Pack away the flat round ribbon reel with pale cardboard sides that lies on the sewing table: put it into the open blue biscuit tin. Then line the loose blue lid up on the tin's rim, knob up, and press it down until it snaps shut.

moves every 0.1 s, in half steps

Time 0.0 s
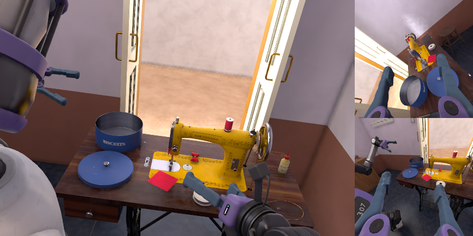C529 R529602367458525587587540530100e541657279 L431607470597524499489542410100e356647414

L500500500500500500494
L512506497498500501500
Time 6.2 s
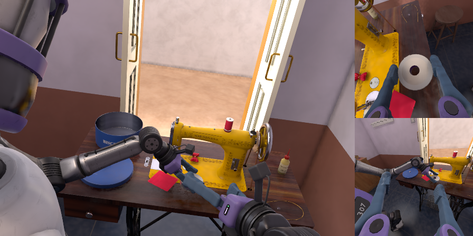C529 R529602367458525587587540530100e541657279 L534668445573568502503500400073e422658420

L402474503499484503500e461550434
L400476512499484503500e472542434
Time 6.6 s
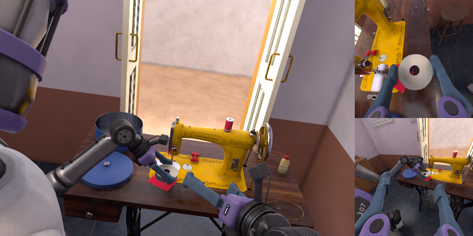C529 R529602367458525587587540530100e541657279 L512662447572569511515499401073e416668405

L410482548500484504500e514516450
L415486559498484505500e513508475
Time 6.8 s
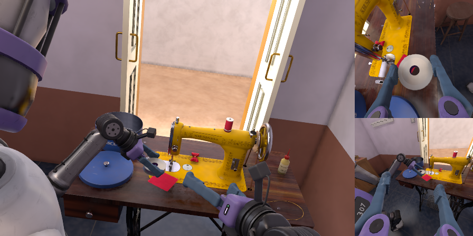C529 R529602367458525587587540530100e541657279 L502660452570569515521499402073e417670400

L421492569498482505500
L430492578499482503500
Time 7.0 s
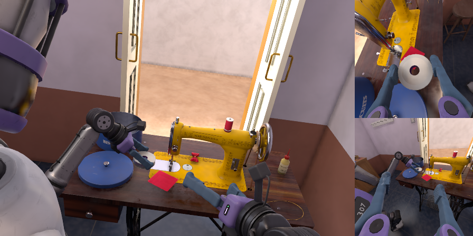C529 R529602367458525587587540530100e541657279 L493659459568571519528499404073e416670400

L438494585499484503500
L445496591499484503500
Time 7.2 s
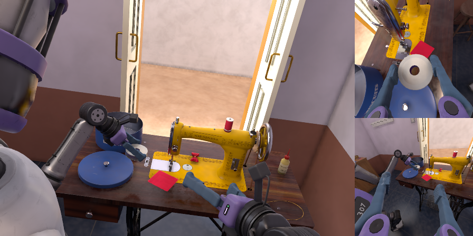C529 R529602367458525587587540530100e541657279 L486658469566571523534499406073e415669404

L453498594501482502500e487482543
L458500596501482502500
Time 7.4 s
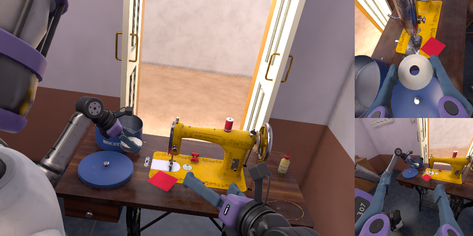C529 R529602367458525587587540530100e541657279 L480658479564572527540498408073e413667409

L461502599501482502500
L464502600502482504500
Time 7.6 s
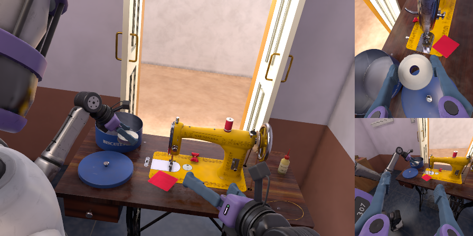C529 R529602367458525587587540530100e541657279 L477658487563572529544498410073e413664414

L466502599500482504500
L466502599499484503500
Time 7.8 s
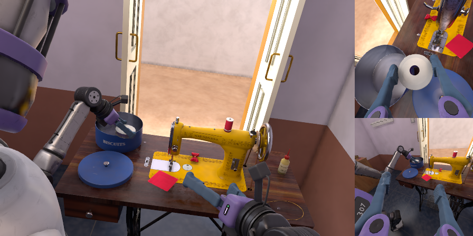C529 R529602367458525587587540530100e541657279 L472658501559573534551499414073e413661420

L465502597501484502500e496464548
L466502590501484502500e494464545
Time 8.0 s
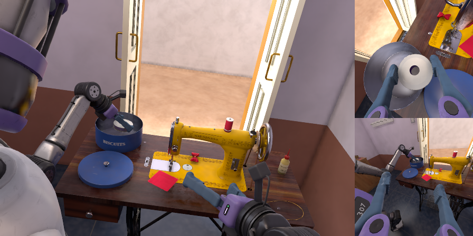C529 R529602367458525587587540530100e541657279 L468659512556574537556499417073e413656425

L470502579501484502500
L479502560501488502500
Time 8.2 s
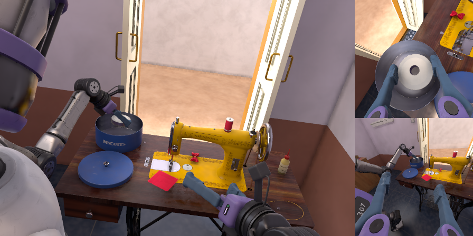C529 R529602367458525587587540530100e541657279 L464659521554574540561499421073e413652430

L489502538501494502500
L495500518503496501500
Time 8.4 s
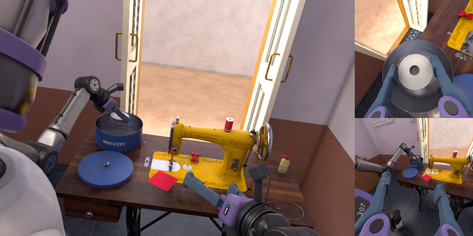C529 R529602367458525587587540530100e541657279 L463659525553574541563499422073e413650432

hold
hold
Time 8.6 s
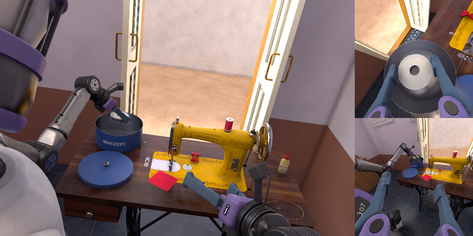C529 R529602367458525587587540530100e541657279 L462659526552574542563500423073e413650432

hold
hold
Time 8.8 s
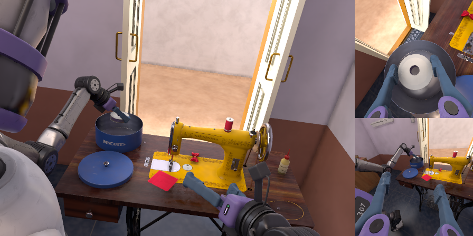C529 R529602367458525587587540530100e541657279 L462659526552574543564500423073e413650432

L504518505
L510538508
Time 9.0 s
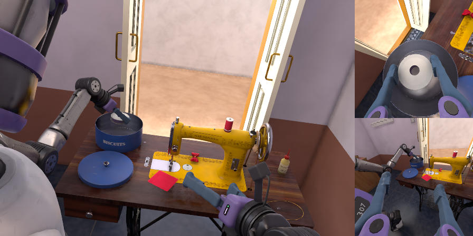C529 R529602367458525587587540530100e541657279 L463660526552574543563500423073e414650432

L516558510
L519570513
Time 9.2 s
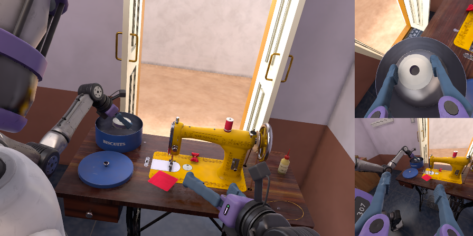C529 R529602367458525587587540530100e541657279 L465669528552574542563500423073e415651431

L517568514
L515558513
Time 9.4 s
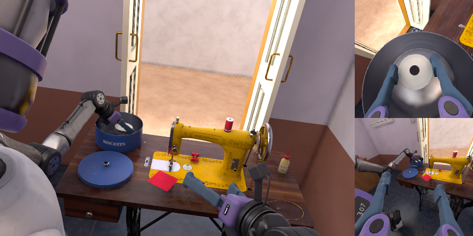C529 R529602367458525587587540530100e541657279 L467676530552574542563500423073e416651431

L510544507
L506530504
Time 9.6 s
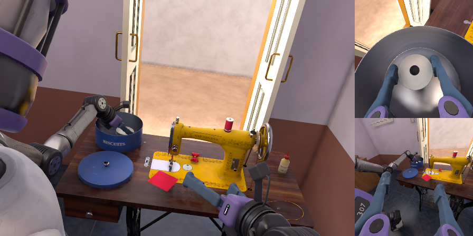C529 R529602367458525587587540530100e541657279 L468681530552574542563500423073e417650431

L503522503
L501518502500500500515
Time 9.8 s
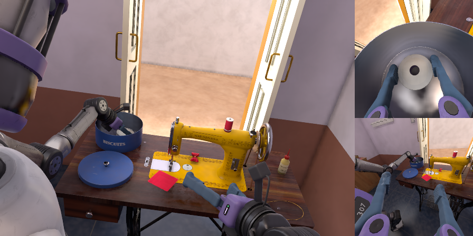C529 R529602367458525587587540530100e541657279 L468683531552574542563500423073e417650431

L500510500
hold
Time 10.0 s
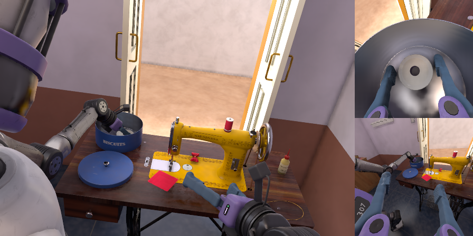C529 R529602367458525587587540530100e541657279 L468684531552574542563500423088e417650431

hold
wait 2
L497482497
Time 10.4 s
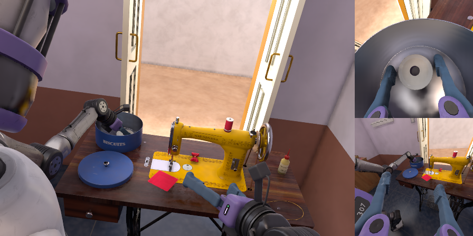C529 R529602367458525587587540530100e541657279 L468684531552574542563500423088e417650431

L493460494
L487436491e486502502
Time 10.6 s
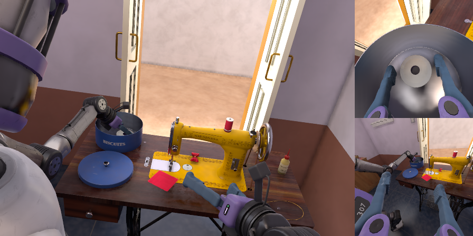C529 R529602367458525587587540530100e541657279 L468679530552574543563500423088e417651430

L482422484501500497500e480504500
L479418468503500497500e480514489
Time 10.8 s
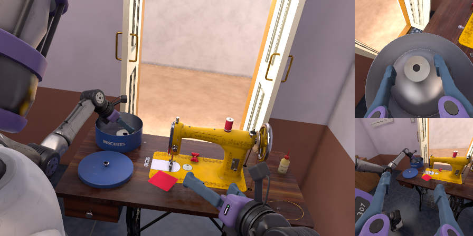C529 R529602367458525587587540530100e541657279 L466671528552574543564500423088e415651430

L478424451503500497460
L479446430503502497460
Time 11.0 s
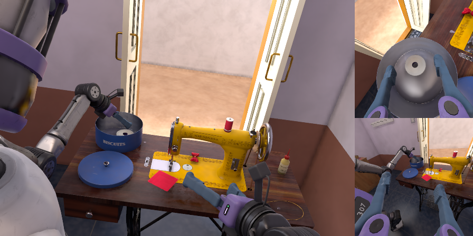C529 R529602367458525587587540530100e541657279 L463662523553572544564500423086e412654428

L483468413502502495460
L486486405502500495477
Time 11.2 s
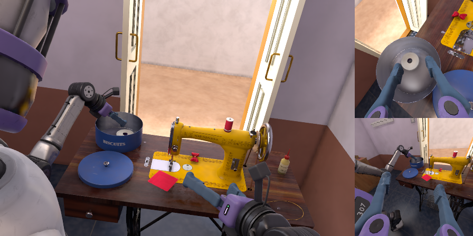C529 R529602367458525587587540530100e541657279 L461658514555571545564500423048e410659422

L488500402502500495500
L488514402503500497500e492548416
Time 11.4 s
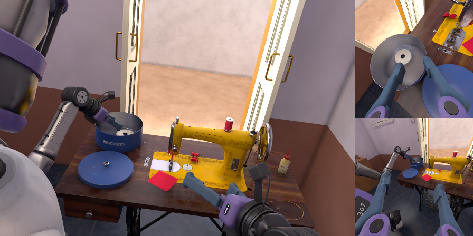C529 R529602367458525587587540530100e541657279 L460658503556569546564500423044e408665414

L489522404503502497500e505544405
L488532406502502495500
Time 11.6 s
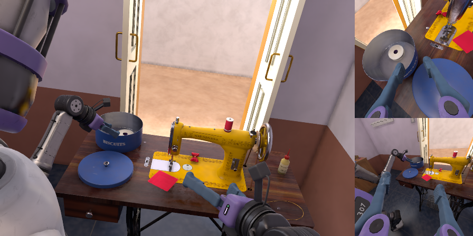C529 R529602367458525587587540530100e541657279 L459659495556568547564501423044e409670404

L489542413502500495500
L490548425
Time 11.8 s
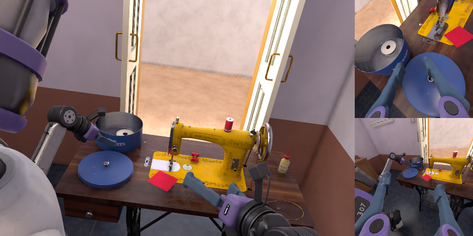C529 R529602367458525587587540530100e541657279 L457663484558566548564500423044e407673392

L492548438501500497500
L495540456501500497500
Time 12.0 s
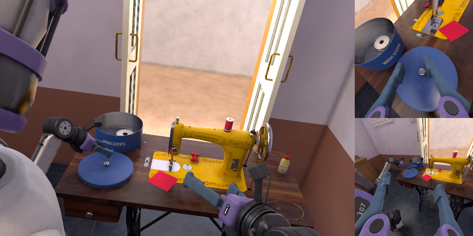C529 R529602367458525587587540530100e541657279 L456669475559565549564500423044e405675382

L497528473
L499514487
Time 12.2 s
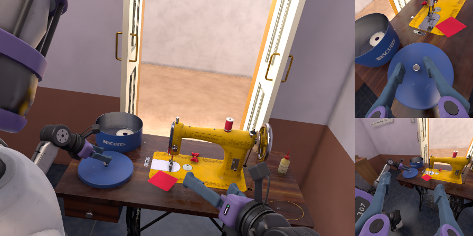C529 R529602367458525587587540530100e541657279 L456673472559564549564500423044e405675377

hold
hold
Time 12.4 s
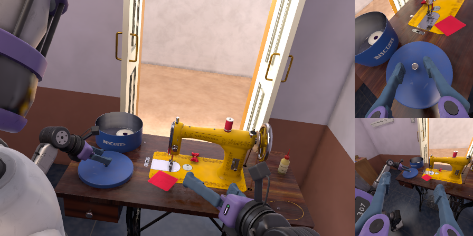C529 R529602367458525587587540530100e541657279 L456673471559564549564500423044e405675376

L505512506500500500490
L511522510
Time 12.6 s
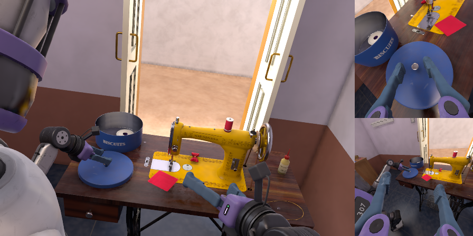C529 R529602367458525587587540530100e541657279 L456674472559564549564500423044e405675376

L510524508
L507522506
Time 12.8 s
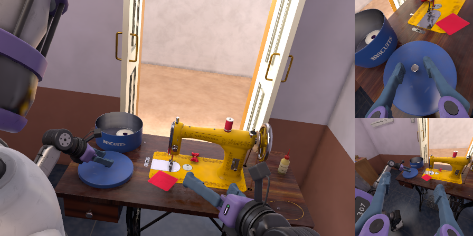C529 R529602367458525587587540530100e541657279 L457677473559564549564500423044e405675376

L506520504
L503514503
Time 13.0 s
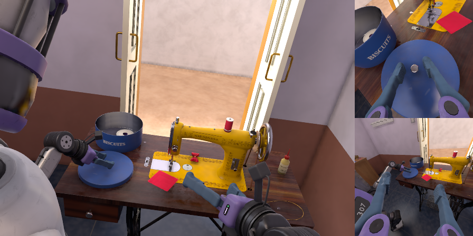C529 R529602367458525587587540530100e541657279 L458679474559564549564500423034e406675376

L503508501
hold
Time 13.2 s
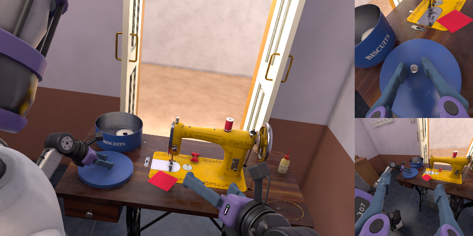C529 R529602367458525587587540530100e541657279 L458680474559564549564500423034e406675376

L500500500
L500500500502500499466
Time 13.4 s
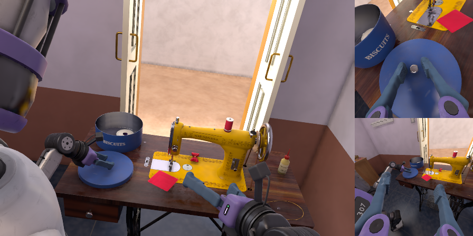C529 R529602367458525587587540530100e541657279 L458680474559564549564500423034e406675376

hold
hold
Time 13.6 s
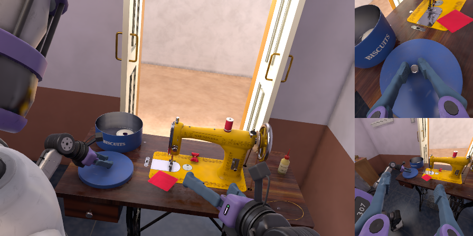C529 R529602367458525587587540530100e541657279 L458680474559564549564500423020e406675375

hold
L500496500
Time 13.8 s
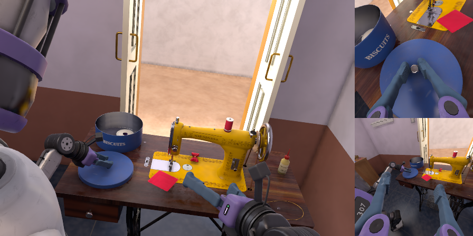C529 R529602367458525587587540530100e541657279 L458680474559564549564500423019e406675375

L500482500e494500511
L500462500
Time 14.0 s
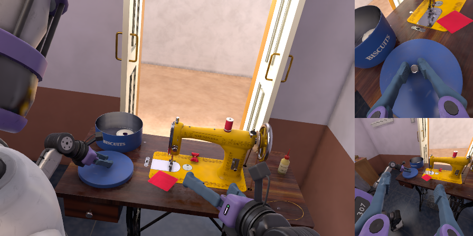C529 R529602367458525587587540530100e541657279 L458680474559564549564500423019e405675376

L499442498
L499424498
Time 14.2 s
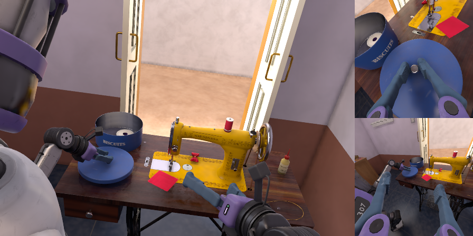C529 R529602367458525587587540530100e541657279 L458674474559564549564500423019e406675379

L500422500
L500430500e527492540
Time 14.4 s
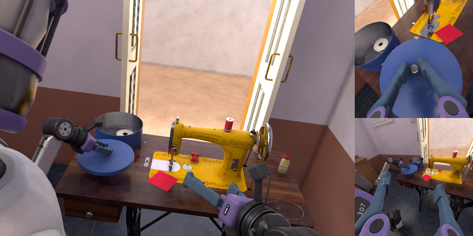C529 R529602367458525587587540530100e541657279 L458664473559564549564500423019e408675383

L500448500e533492529
L500468500e530494517
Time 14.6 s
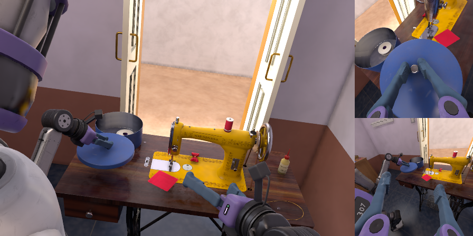C529 R529602367458525587587540530100e541657279 L458658473559564549564500423019e411674387

L500484500e517496508
hold
